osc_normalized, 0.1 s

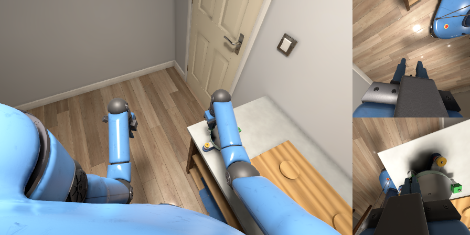R 587 -14 94, 0 0 -100, 58 -81 0, 7. L 420 364 98, 4 -2 -100, -99 -10 -4, 30. Base. Camera 97 22 852, 53 17 -83, 31 -95 0

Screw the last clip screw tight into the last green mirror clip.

[0.000, 0.000, 0.000, -0.001, -0.003, -0.351, 1.00, 0.000, 0.000, 0.000, 0.000, 0.000, 0.000, 0.36, 0.000, 0.000, 0.000]
